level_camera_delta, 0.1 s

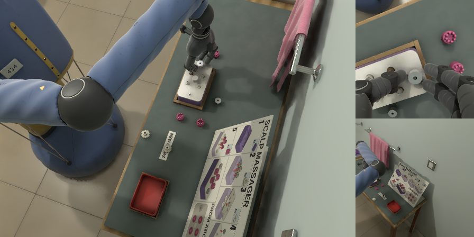R 26 1027 634, 0 100 1, 68 0 73, 27, tips 0 -26 176, 15 25 178, -15 24 178. Camera 1114, -5 93 37, 100 5 0

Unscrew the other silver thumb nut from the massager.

R501500499500546500501t500499500i500500499m500500500
